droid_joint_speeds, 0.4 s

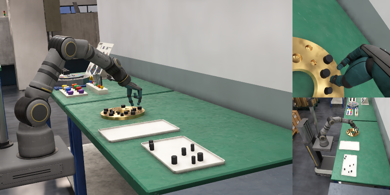R joints -21 29 13 89 -40 36 54, 548 246 53, 0 0 -100, 100 5 0, 9, tips 13 24 105, 13 54 105, 6 38 53. Torso joints 475. Base. Camera -62 -1412 441, 37 91 -20, 92 -38 -5

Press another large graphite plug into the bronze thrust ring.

[0.38, -0.18, -0.03, 0.16, 0.21, -0.10, -0.32, 0.78, 0.000, -0.004, -0.002, 0.000, 0.009, 0.000, -0.003, -0.002, 0.015, 0.000, 0.000, 0.000, 0.000]
